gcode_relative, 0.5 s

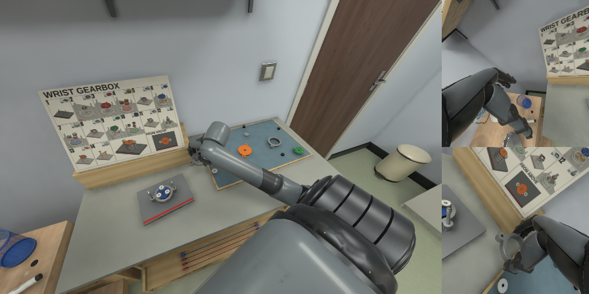R 516 -249 92, 2 -2 -100, 99 10 2, 64, tips 16 9 124, 27 88 125, 6 89 124, -13 42 56. L 480 218 432, 0 0 -100, -92 -40 0, 96, tips 17 13 122, 29 -106 123, 6 -107 125, -18 -107 121. Base. Head -38 45. Camera 114 -51 601, 55 -44 -71, -62 -78 0

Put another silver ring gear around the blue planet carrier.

T1 G91 G1 X-11.9 Y103.3 Z25.8 A-0.2 B-0.2 C-7.0 S49.0
